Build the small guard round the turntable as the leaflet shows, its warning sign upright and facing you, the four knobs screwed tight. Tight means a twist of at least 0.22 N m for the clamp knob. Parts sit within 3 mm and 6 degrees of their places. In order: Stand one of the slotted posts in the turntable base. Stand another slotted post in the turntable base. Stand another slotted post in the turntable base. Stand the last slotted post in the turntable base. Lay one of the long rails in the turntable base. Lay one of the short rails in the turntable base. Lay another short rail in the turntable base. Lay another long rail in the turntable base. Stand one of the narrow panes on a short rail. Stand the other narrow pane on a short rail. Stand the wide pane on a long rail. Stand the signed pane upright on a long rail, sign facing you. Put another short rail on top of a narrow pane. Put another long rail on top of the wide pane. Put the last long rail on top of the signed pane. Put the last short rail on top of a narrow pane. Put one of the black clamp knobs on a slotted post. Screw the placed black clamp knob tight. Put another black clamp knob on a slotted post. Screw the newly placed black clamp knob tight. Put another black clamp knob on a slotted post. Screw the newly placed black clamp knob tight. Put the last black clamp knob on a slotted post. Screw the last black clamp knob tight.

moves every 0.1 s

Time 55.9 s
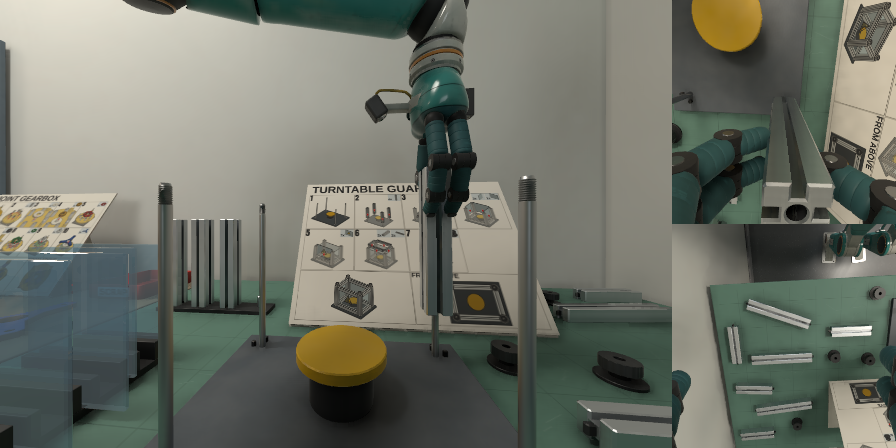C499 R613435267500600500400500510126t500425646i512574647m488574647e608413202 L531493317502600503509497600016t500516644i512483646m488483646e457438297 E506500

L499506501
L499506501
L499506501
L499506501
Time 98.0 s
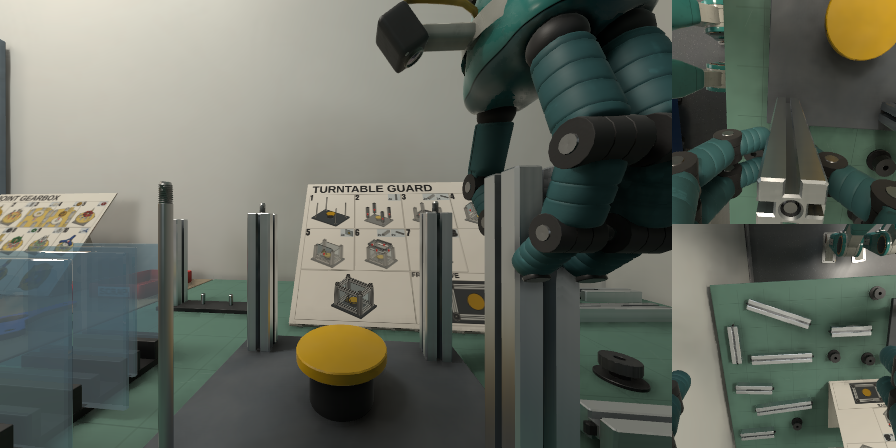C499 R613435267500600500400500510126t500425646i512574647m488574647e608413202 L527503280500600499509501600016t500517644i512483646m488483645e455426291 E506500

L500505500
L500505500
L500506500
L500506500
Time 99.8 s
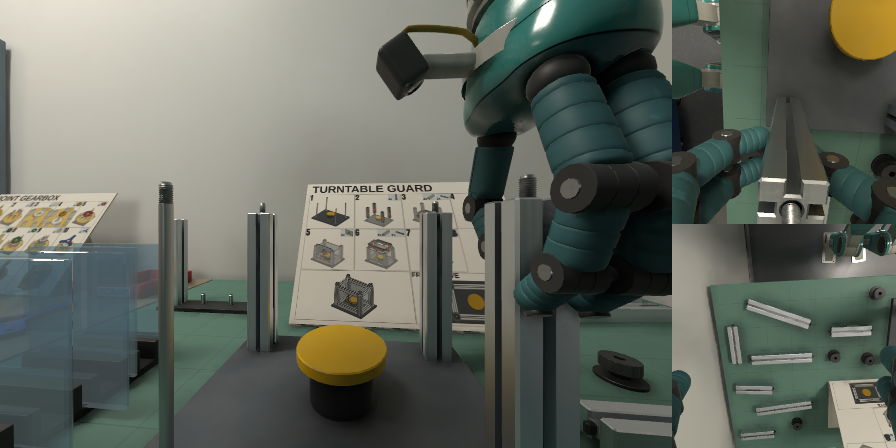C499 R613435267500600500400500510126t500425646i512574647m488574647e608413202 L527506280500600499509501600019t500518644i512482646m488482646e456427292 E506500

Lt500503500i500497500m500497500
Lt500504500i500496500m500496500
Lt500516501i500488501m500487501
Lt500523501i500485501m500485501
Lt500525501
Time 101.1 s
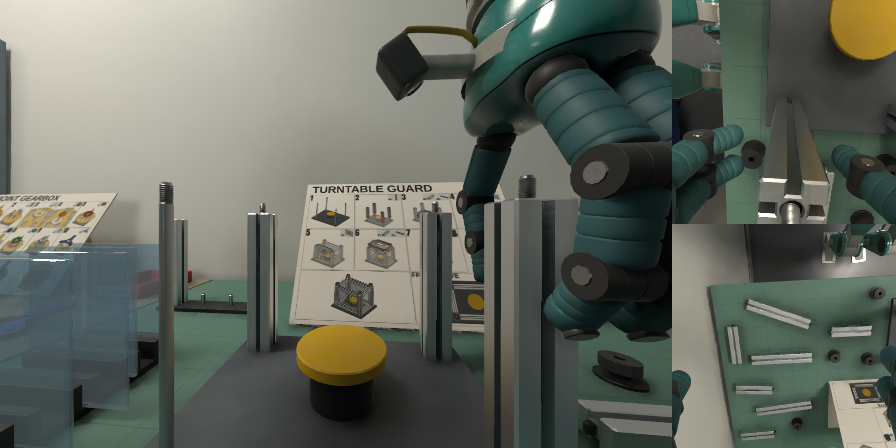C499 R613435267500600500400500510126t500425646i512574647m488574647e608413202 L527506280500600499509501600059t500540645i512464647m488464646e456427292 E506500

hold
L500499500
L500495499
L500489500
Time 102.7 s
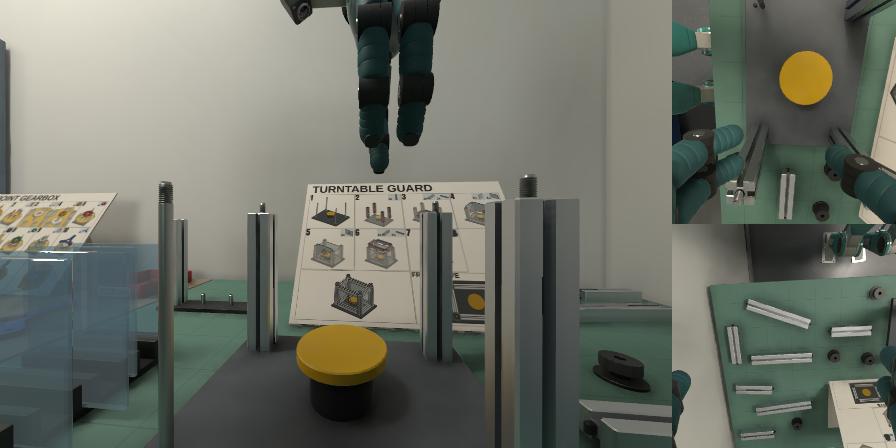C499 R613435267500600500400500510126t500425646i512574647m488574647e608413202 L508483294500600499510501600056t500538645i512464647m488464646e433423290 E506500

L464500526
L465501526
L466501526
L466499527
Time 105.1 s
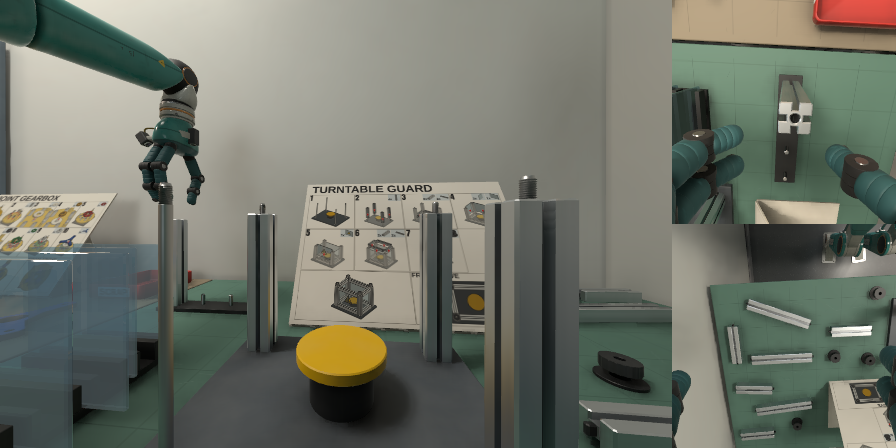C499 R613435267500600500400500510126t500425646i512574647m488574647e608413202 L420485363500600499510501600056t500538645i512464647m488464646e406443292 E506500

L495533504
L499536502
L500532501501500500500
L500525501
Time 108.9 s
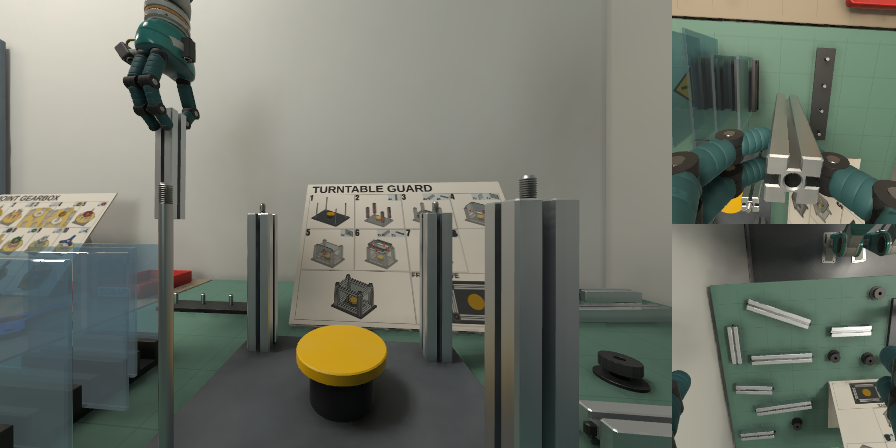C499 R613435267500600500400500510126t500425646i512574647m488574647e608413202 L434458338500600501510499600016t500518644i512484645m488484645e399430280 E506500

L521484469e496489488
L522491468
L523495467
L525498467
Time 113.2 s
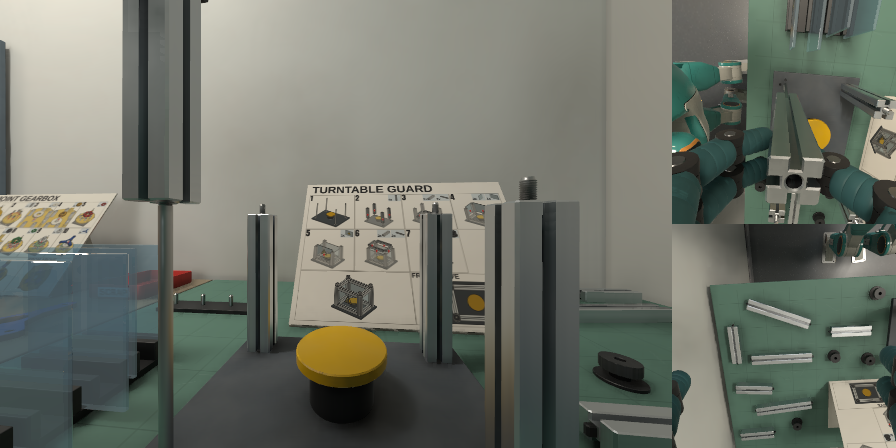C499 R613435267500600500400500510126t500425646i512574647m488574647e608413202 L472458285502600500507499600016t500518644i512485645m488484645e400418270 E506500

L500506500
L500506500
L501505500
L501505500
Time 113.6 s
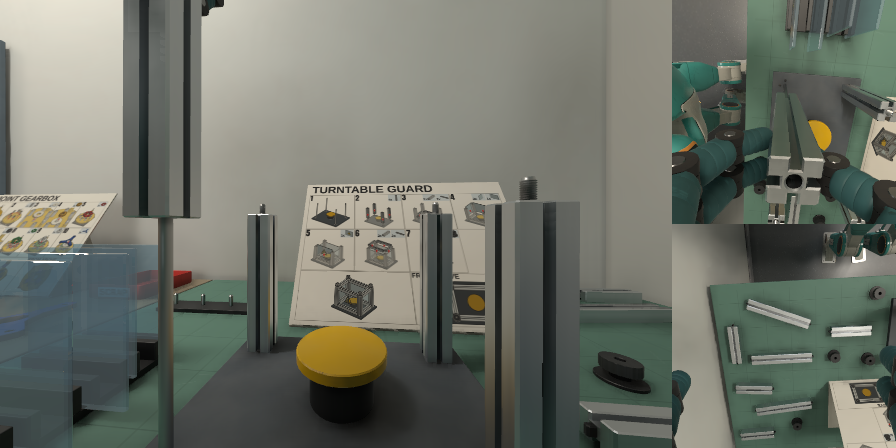C499 R613435267500600500400500510126t500425646i512574647m488574647e608413202 L473461285502600501507499600016t500518644i512485645m488484645e400419271 E506500

L500505500
L499505500
L500505500
L500505500
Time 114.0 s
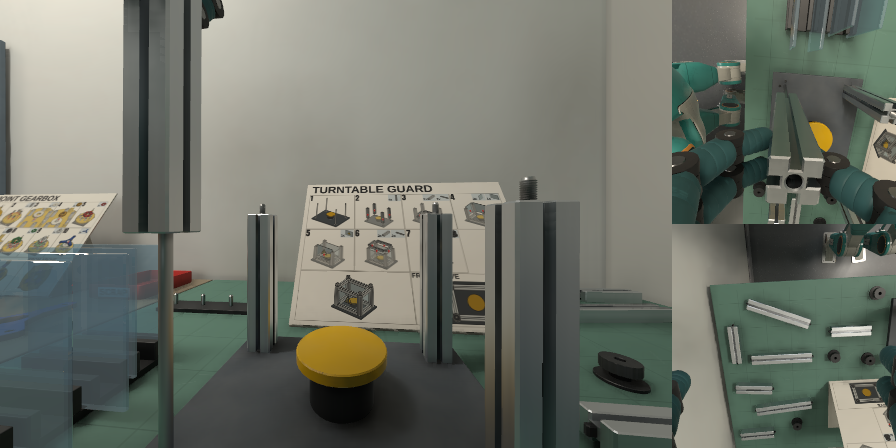C499 R613435267500600500400500510126t500425646i512574647m488574647e608413202 L473463285502600500507499600016t500518644i512485645m488484645e399420271 E506500

L500505499
L500505499
L500505500
L500505500
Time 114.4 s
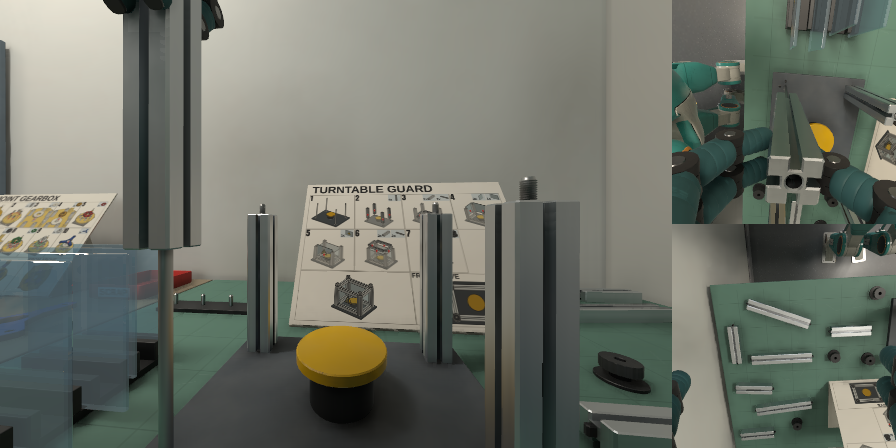C499 R613435267500600500400500510126t500425646i512574647m488574647e608413202 L473465285502600501507499600016t500518644i512485645m488484645e399420271 E506500

L500505500
L500505500
L500505499
L500505499
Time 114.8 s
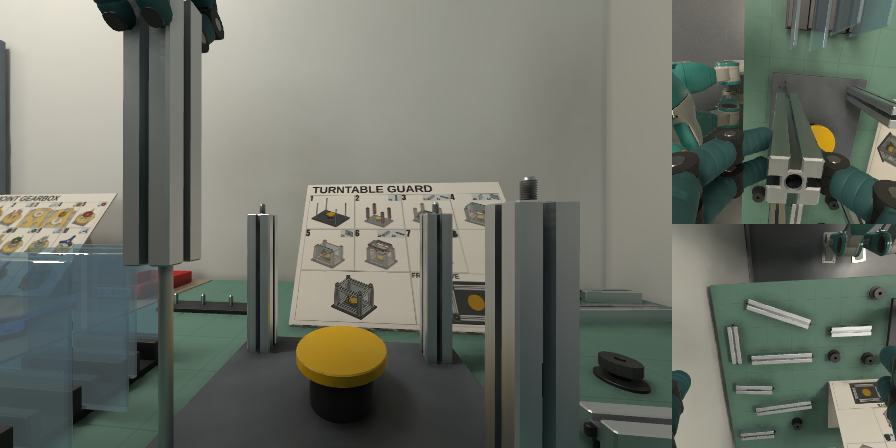C499 R613435267500600500400500510126t500425646i512574647m488574647e608413202 L473468285502600501507499600016t500518644i512485645m488484645e398421272 E506500

L500505500
L500505500
L500506500
L500506500
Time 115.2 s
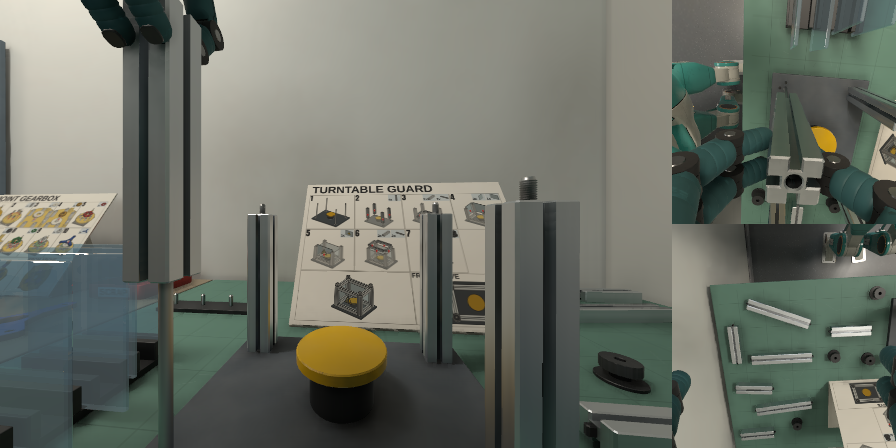C499 R613435267500600500400500510126t500425646i512574647m488574647e608413201 L473470285502600501507499600016t500518644i512485645m488484645e398422272 E506500

L500505500
L500504499
L500505499
L500505500
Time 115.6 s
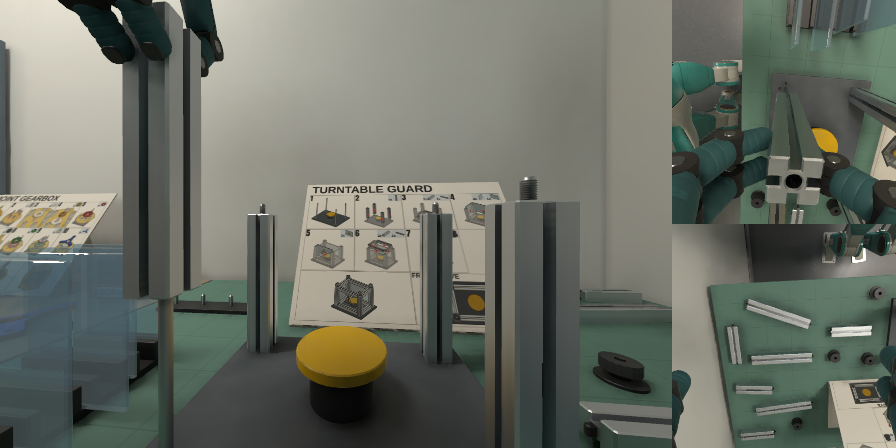C499 R613435267500600500400500510126t500425646i512574647m488574647e608413201 L473473284502600501507499600016t500518644i512485645m488484645e398423273 E506500

L500505500
L500505499
L500506499
L500506500
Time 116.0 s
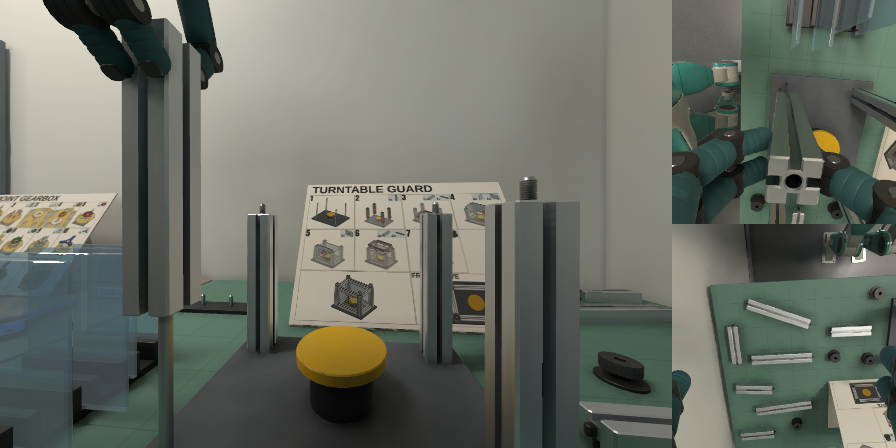C499 R613435267500600500400500510126t500425646i512574647m488574647e608413201 L473475284502600501507499600016t500518644i512485645m488484645e397423273 E506500

L501506500e500499498
L501505500e500499498
L500504499
L500505499
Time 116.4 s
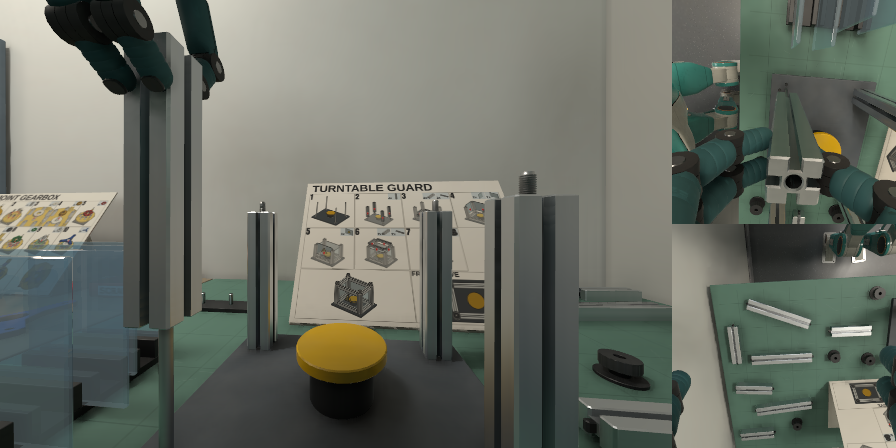C499 R613435267500600500400500510126t500425646i512574647m488574647e607413202 L473477284502600501507499600016t500518644i512485645m488484645e397423273 E506500

L500506499
L499505499
L499505499
L500506499
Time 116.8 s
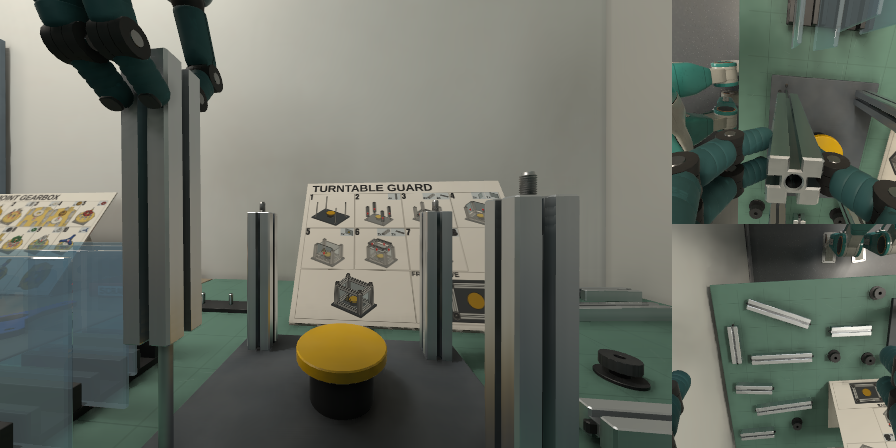C499 R613435267500600500400500510126t500425646i512574647m488574647e607413202 L472480284502600501507499600016t500518644i512485645m488484645e397424273 E506500

L500506500
L500505500
L500505499
L500505499
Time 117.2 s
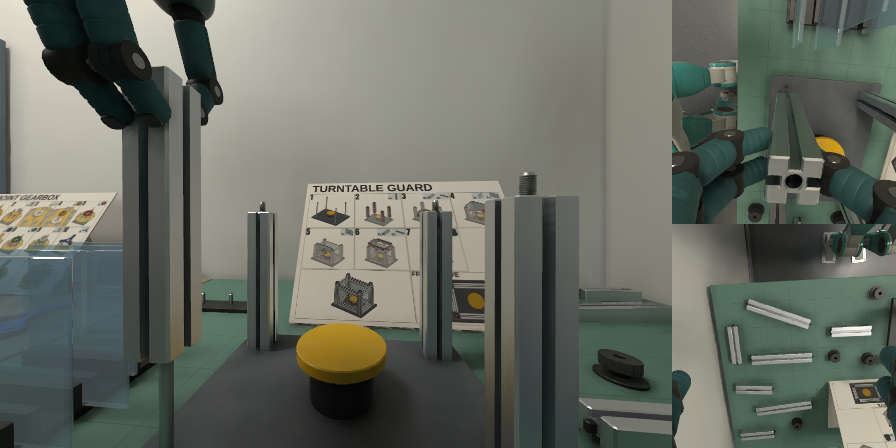C499 R613435267500600500400500510126t500425646i512574647m488574647e607413202 L473482284502600501507499600016t500518644i512485645m488484645e397424274 E506500

L500506499
L500506499
L500505499
L500505499
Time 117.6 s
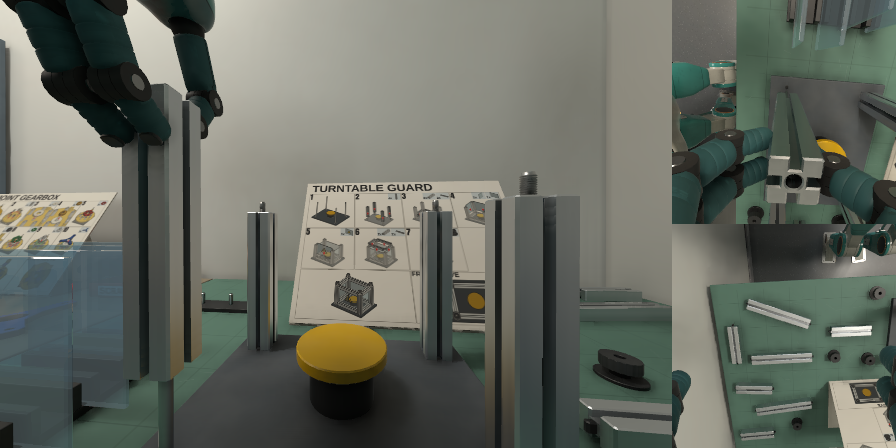C499 R613435267500600500400500510126t500425646i512574647m488574647e608413202 L473485284502600501507499600016t500518644i512485645m488485645e397425274 E506500

L500505499
L500505499
L500506499
L500506499
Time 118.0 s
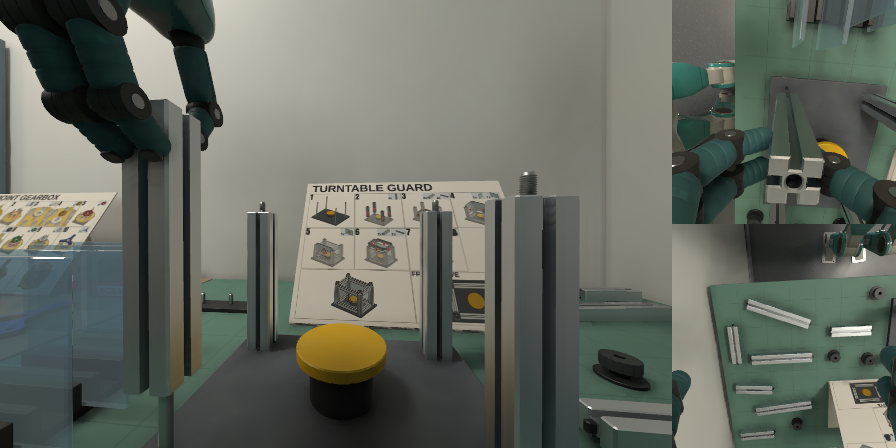C499 R613435267500600500400500510126t500425646i512574647m488574647e608413202 L473487284502600501507499600016t500518644i512485645m488485645e397426275 E506500

L500506499
L500505499
L499505499
L500505499
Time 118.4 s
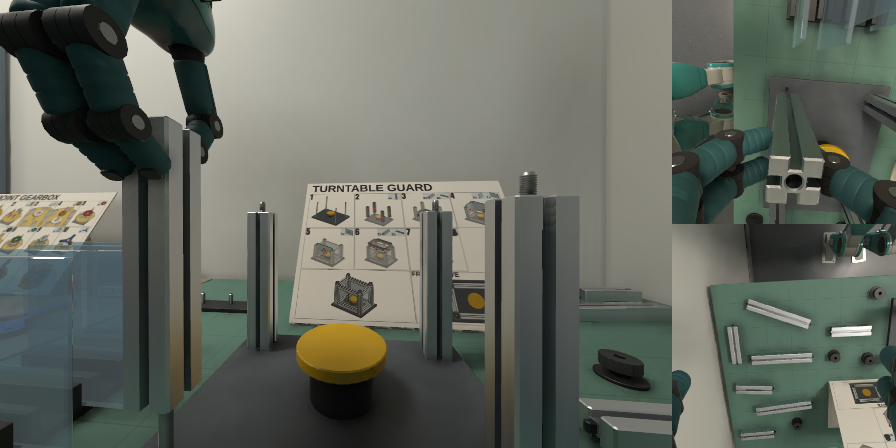C499 R613435267500600500400500510126t500425646i512574647m488574647e608413202 L473489284502600501507499600016t500518644i512485645m488485645e397427276 E506500

L500506499t500476489i500516494m500516494
L500506499
L500505499
L500505499
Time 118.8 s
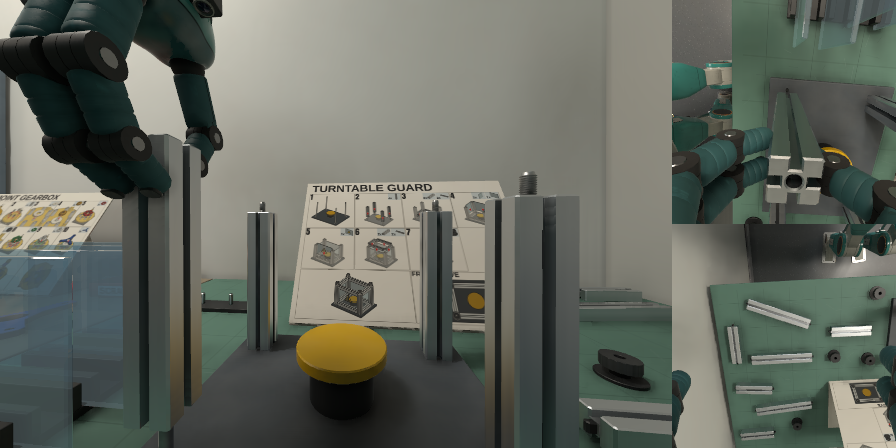C499 R613435267500600500400500510126t500425646i512574647m488574647e608413202 L473492284502600501507499600016t500518644i512485645m488485645e397427277 E506500

L500505500
L500506500
L500506500
L500505500
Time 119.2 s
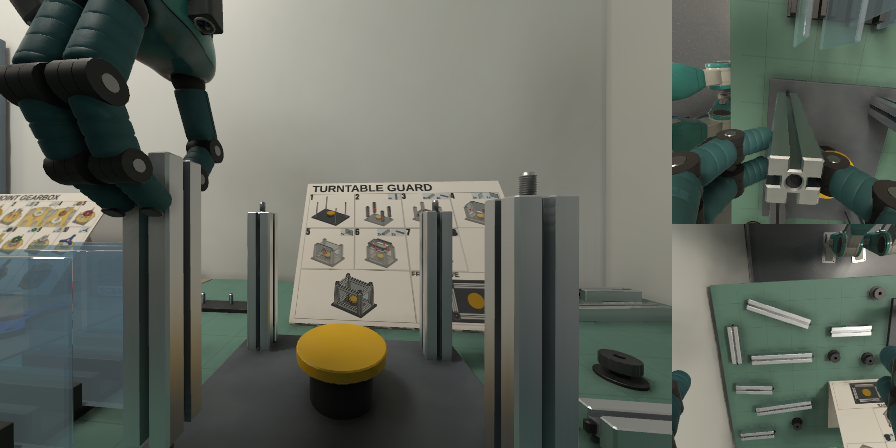C499 R613435267500600500400500510126t500425646i512574647m488574647e608413202 L473495284502600501507499600016t500518645i512485645m488484645e397428277 E506500

L500505500
L500505500
L500505499
L500505499e500498499
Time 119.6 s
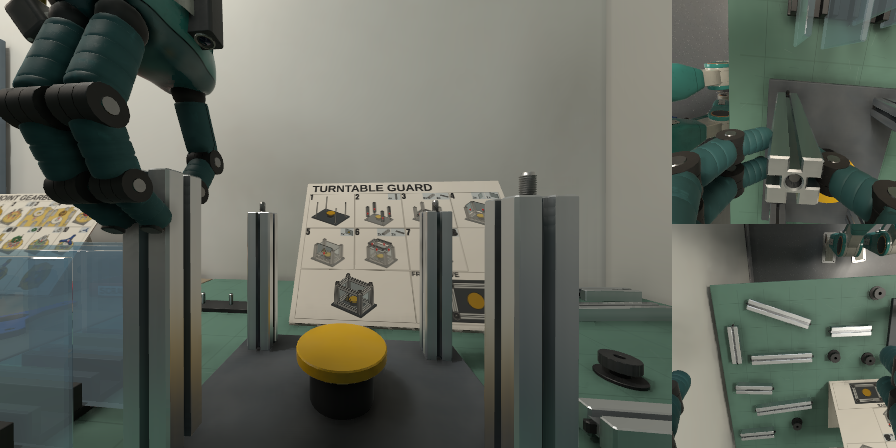C499 R613435267500600500400500510126t500425646i512574647m488574647e607413202 L473497284502600501507499600016t500518645i512485645m488484645e397429278 E506500

L500505499
L500505499
L499506499
L499506500
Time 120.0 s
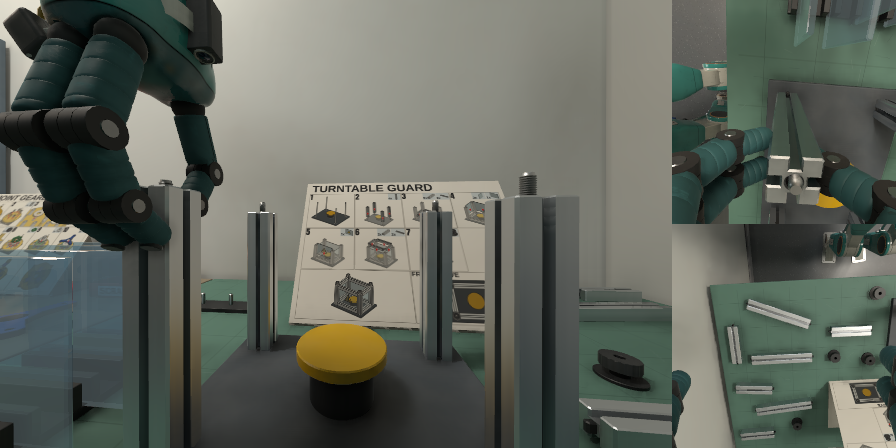C499 R613435267500600500400500510126t500425646i512574647m488574647e608413202 L473499284502600501507499600016t500518645i512485645m488485645e397429278 E506500

L500505500
L500505500
L500504500
L500503499
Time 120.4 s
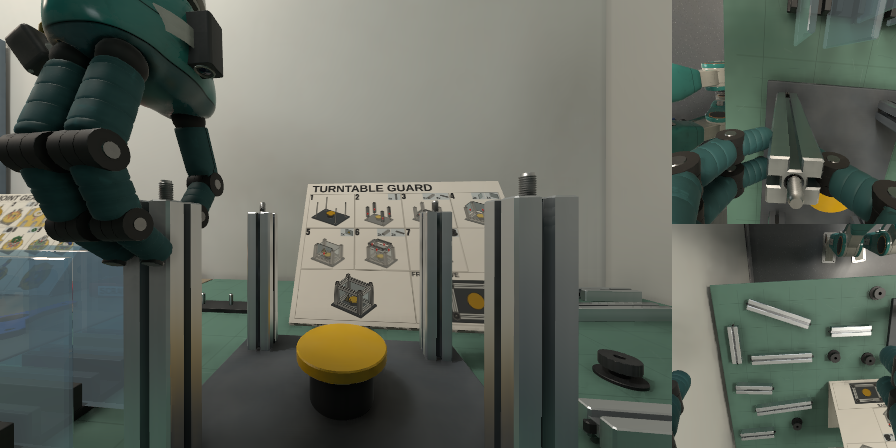C499 R613435267500600500400500510126t500425646i512574647m488574647e607413202 L473501285502600501507499600016t500518645i512485645m488484645e398430279 E506500

L500500500
hold
L500500500
hold
hold
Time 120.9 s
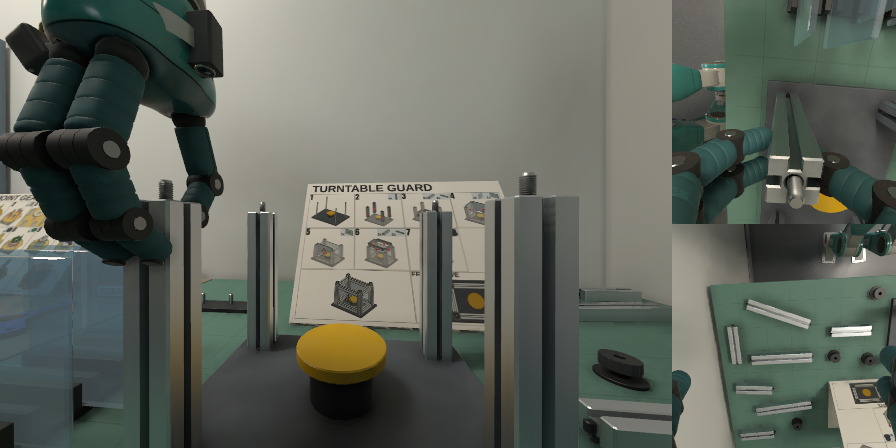C499 R613435267500600500400500510126t500425646i512574647m488574647e608413202 L473501284502600500507499600017t500519645i512485645m488484646e398430279 E506500

hold
Lt500488495i500508497m500508497
Lt500501500i500501500m500501500
Lt500502500i500499500m500499500
Lt500503500i500497500m500497500
Lt500503500i500496500m500496500
Lt500508500i500490500m500491500
Lt500520501i500483501m500483501
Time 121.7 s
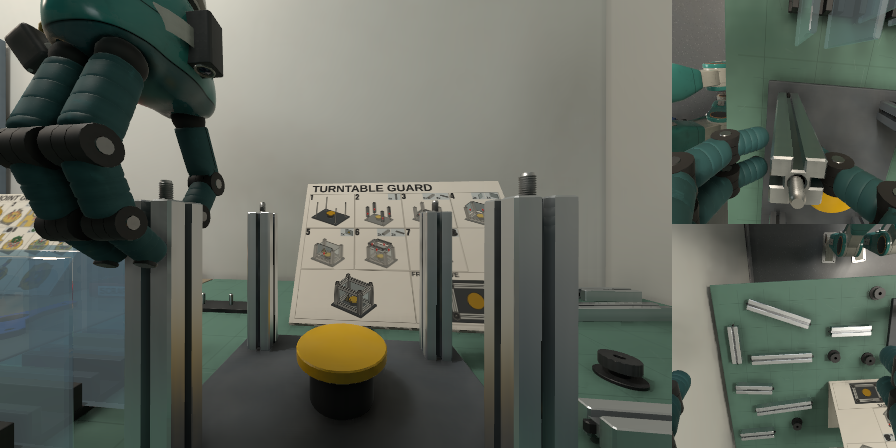C499 R613435267500600500400500510126t500425646i512574647m488574647e608413202 L473501284502600500507500600024t500521644i512480645m488480646e398430279 E506500

Lt500523501i500484501
Lt500524501m500489501
Lt500524500m500495500
Lt500524500
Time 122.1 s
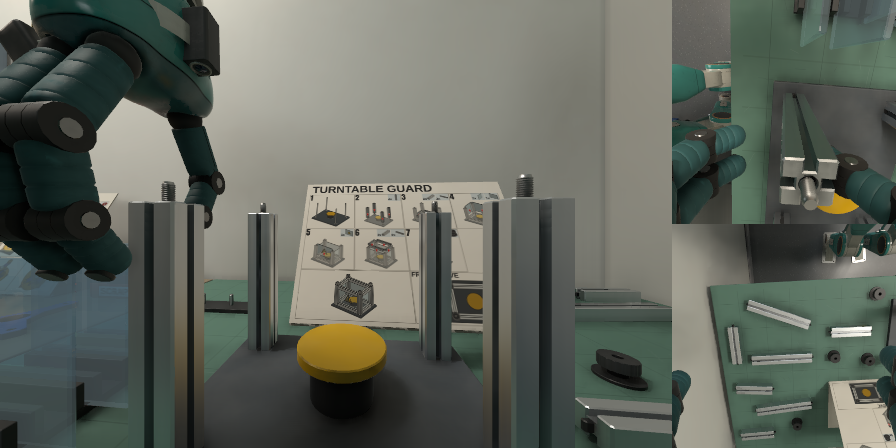C499 R613435267500600500400500510126t500425646i512574647m488574647e608413202 L472501283502600500507500600047t500529644i512465646m488465647e398430279 E506500

Lt500525500
Lt500525500
Lt500525500
L501497507t500523500
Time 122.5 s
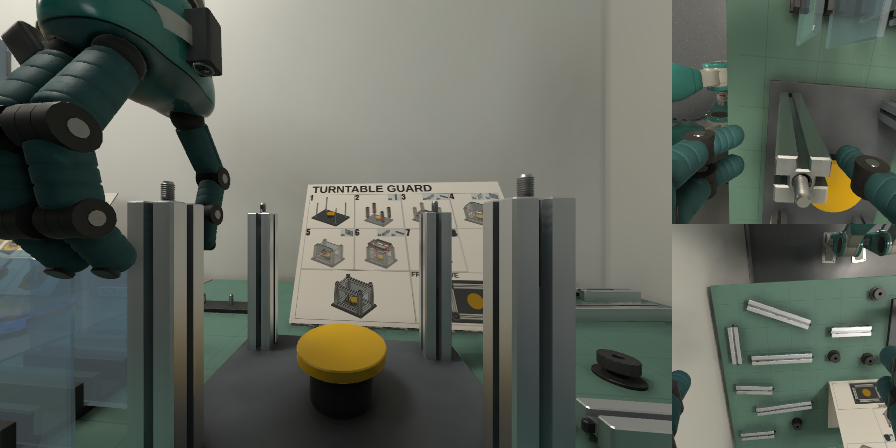C499 R613435267500600500400500510126t500425646i512574647m488574647e608413202 L473501285502600500507499600068t500550644i512465646m488464647e398430279 E506500

L500494500t500493501
L500487498t500484502
L500481499500501501500t500483501
L501476500
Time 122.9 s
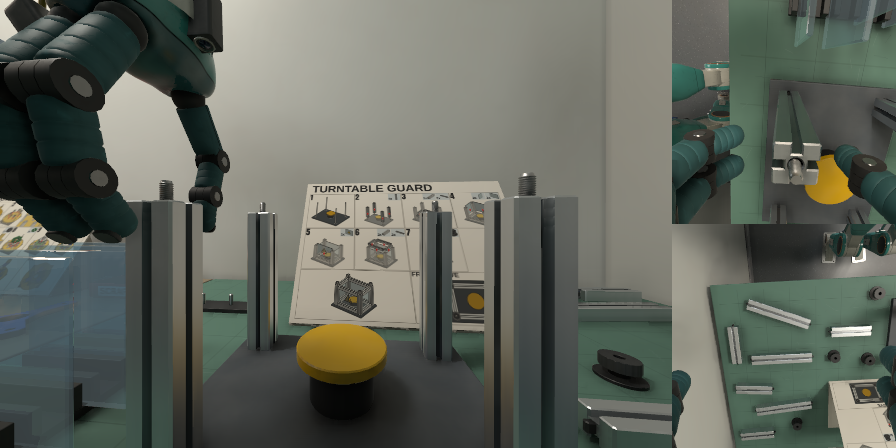C499 R613435267500600500400500510126t500425646i512574647m488574647e608413202 L473496284502600500507500600060t500542646i512465646m488464647e397428278 E506500

L501471501500501501500
L496472504500501501500t500498500
L489477509500501501500
L482486516500501501500
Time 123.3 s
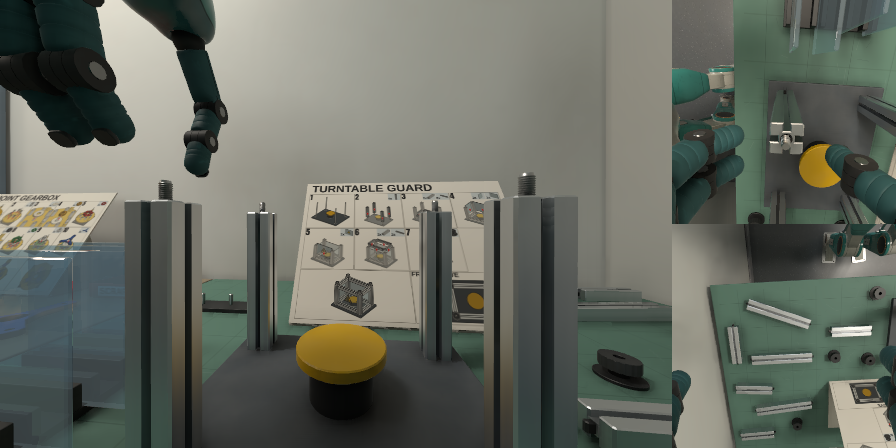C499 R613435267500600500400500510126t500425646i512574647m488574647e607413202 L470484286501600500509500600056t500537645i512465646m488464647e396426275 E506500

L475494523e484507491
L471500526
L469501526
L468502526
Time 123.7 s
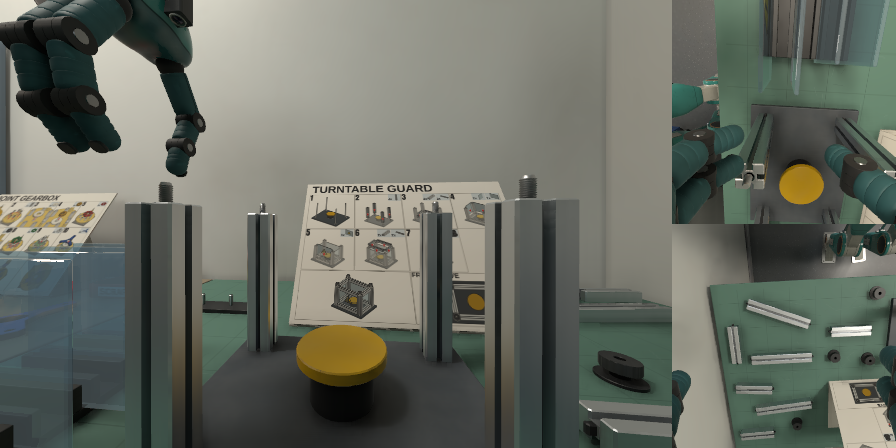C499 R613435267500600500400500510126t500425646i512574647m488574647e608413202 L459483297500600500509500600056t500537645i512465646m488464647e388431271 E506500

L469501527
L469500527
L469500527
L471500526
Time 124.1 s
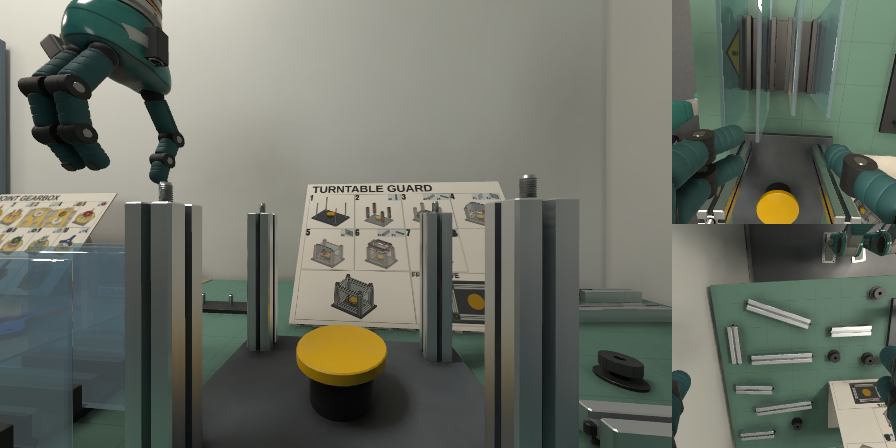C499 R613435267500600500400500510126t500425646i512574647m488574647e608413202 L445483309501600500509500600056t500537645i512465646m488464647e383436268 E506500

L473500523
L477500520
L480500517e498501497
L484500513
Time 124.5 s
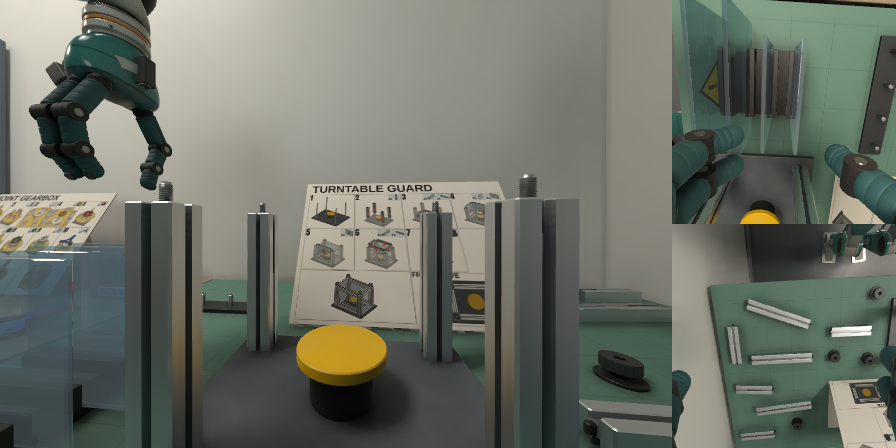C499 R613435267500600500400500510126t500425646i512574647m488574647e608413202 L434484318500600500509500600056t500537645i512465646m488464647e381438267 E506500

L488500510
L493500506
hold
hold
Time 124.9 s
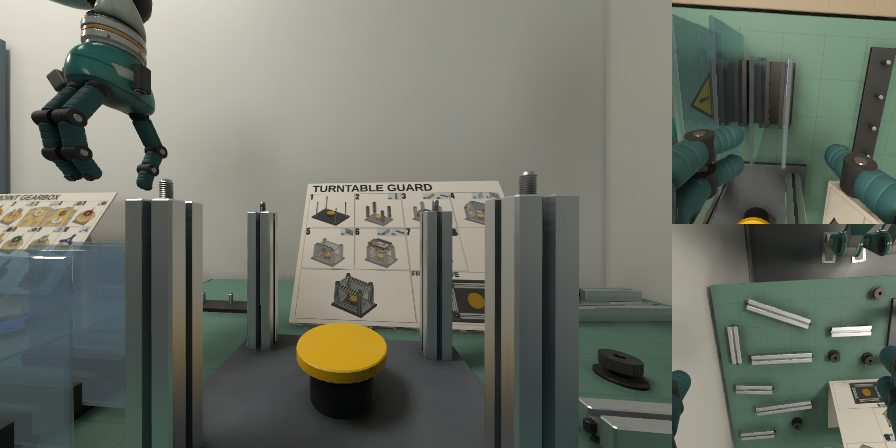C500 R611438267500600500400500510126t500425646i512574647m488574647e606417202 L429487321500600500509500600056t500537645i512465646m488464647e379442267 E506500

L500500500
hold
R501501500
R504503500500499500500
R510508500501498501500
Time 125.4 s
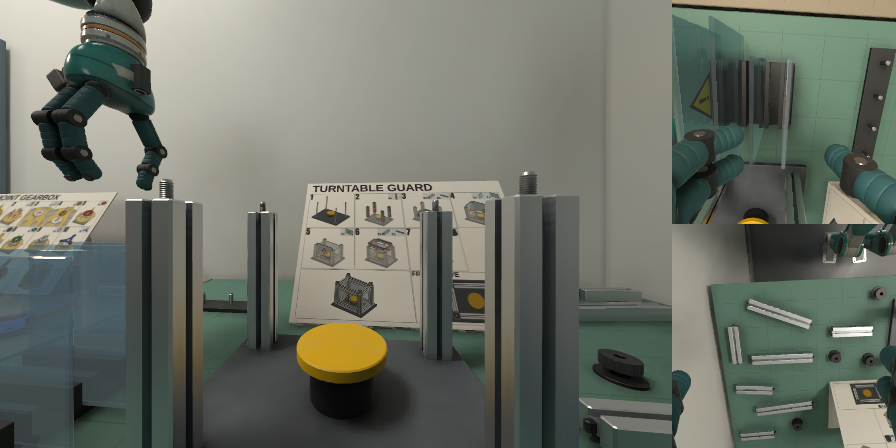C500 R613439267500600500400500509126t500425646i512574647m488574647e606417202 L429487321500600500509500600056t500537645i512465646m488464647e379442267 E506500

R517514500501496502500e512510496
R523521501502494503500e515513495
R526528503502492503500e519518496
R527535505502490503500e523523498
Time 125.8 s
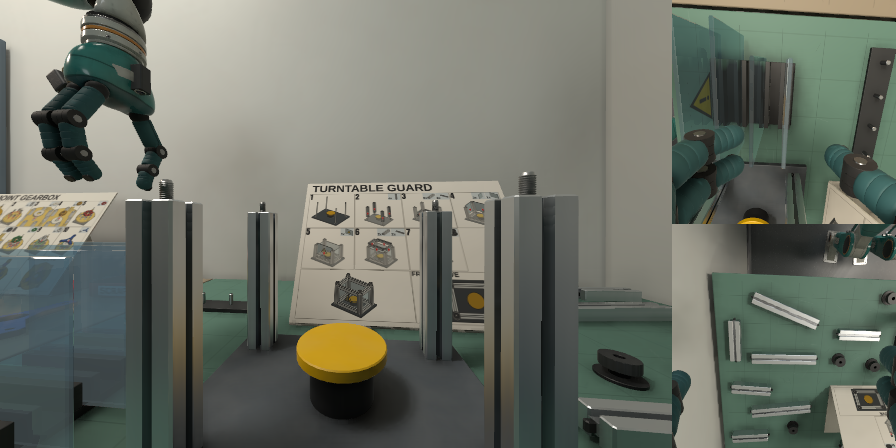C499 R624446268495600503400495499126t500425646i512574647m488574647e615420200 L431483321500600500509500600056t500537645i512465646m488464647e381438267 E506500

R527542509502487503500e526527501
R524549513501484503500e526530505
R518554518501481503500e525532509
R510557523501477502500e524533514
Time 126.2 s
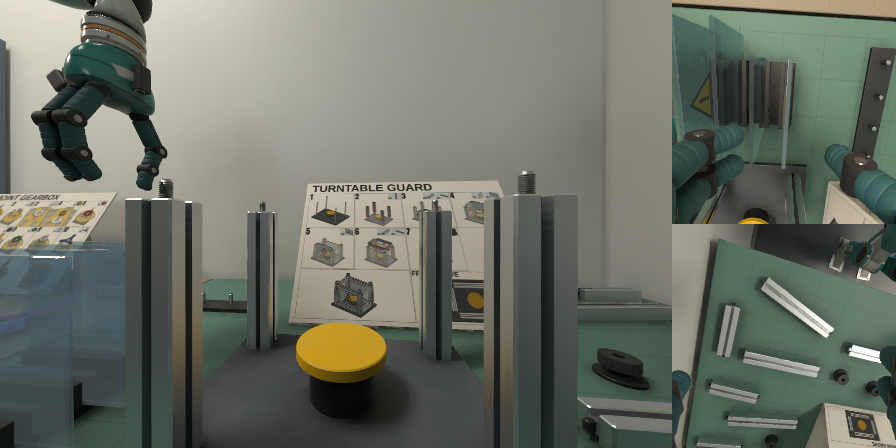C499 R633465273490599503403491477126t500425646i512574647m488574647e626433202 L431483321500600500509500600056t500537645i512465646m488464647e381438267 E506500

R502558527501474501500e522533519
R493558531501472500500e518531525
R485554534502470499500e514528529
R478549534502469498500e510525531
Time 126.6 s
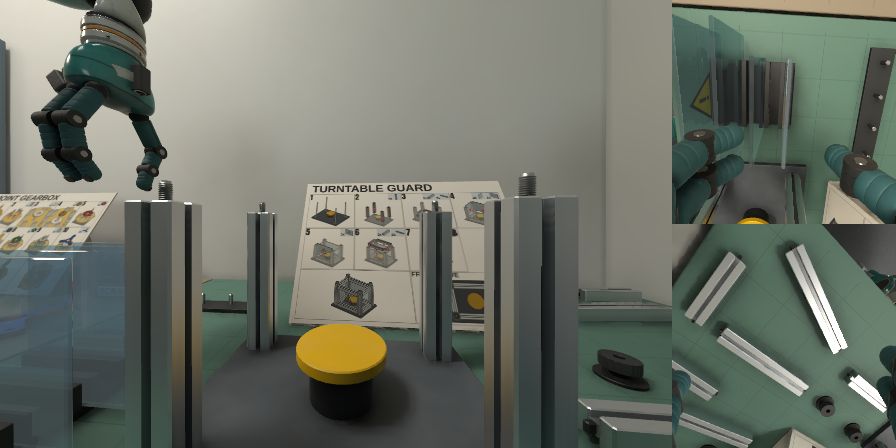C499 R629493288489599500425491434126t500425646i512574647m488574647e634447213 L431483321500600500509500600056t500537645i512465646m488464647e381438267 E506500

R472543533502468497500e506520533
R470538531502469497500e502516533
R470530528503471497500e499510530
R470525524503474496500e497507528
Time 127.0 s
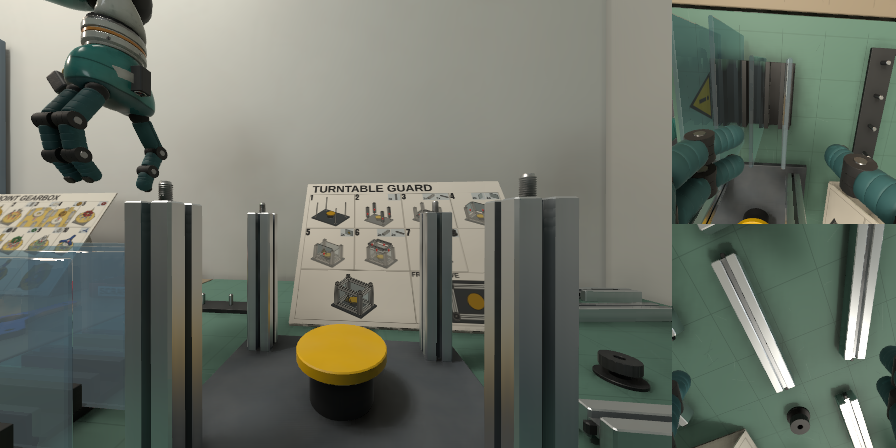C499 R617509301494600498463496407126t500425646i512574647m488574647e636454227 L431484321500600500509500600056t500537645i512465646m488464647e381438267 E506500

R474519519502477496500e496504524
R478514515502481496500e496503520
R483510511502486497500e496501514
R489506506501491498500
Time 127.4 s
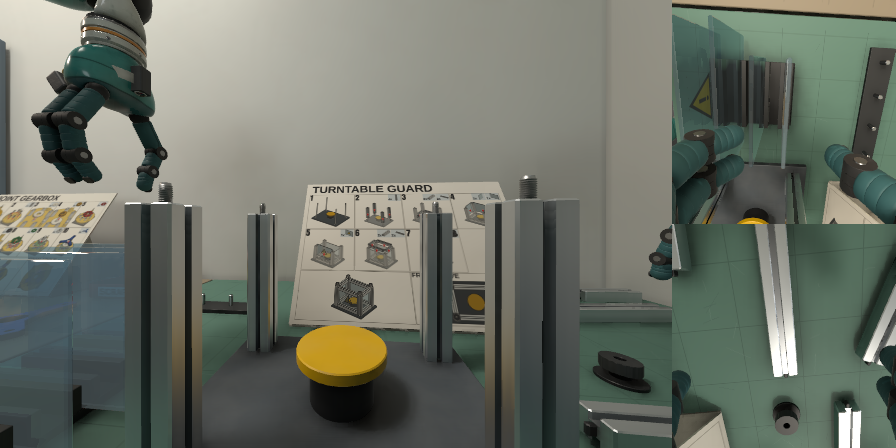C499 R608515307500600500488500401126t500425646i512574647m488574647e634455236 L431484321500600500509500600056t500537645i512465646m488464647e381438267 E506500

R495503503 L500500500
R499500501500499500500
hold
hold
hold
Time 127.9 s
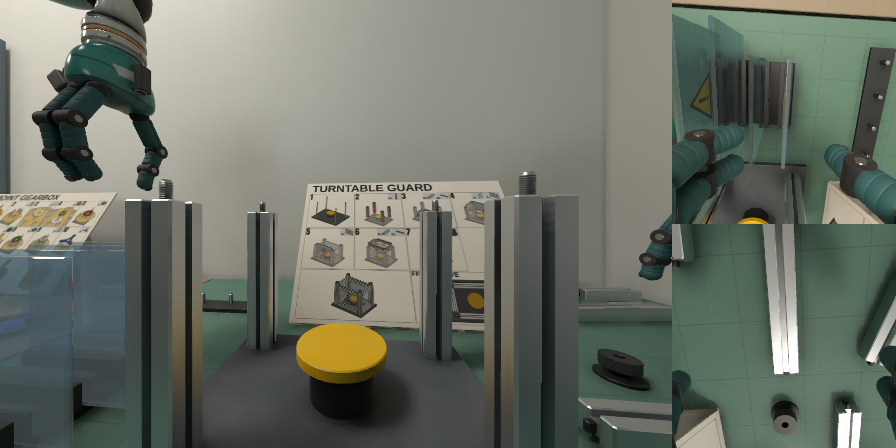C499 R607515307500600500490500401126t500425646i512574647m488574647e634455238 L431483321500600500509500600056t500537645i512465646m488464647e381438267 E506500

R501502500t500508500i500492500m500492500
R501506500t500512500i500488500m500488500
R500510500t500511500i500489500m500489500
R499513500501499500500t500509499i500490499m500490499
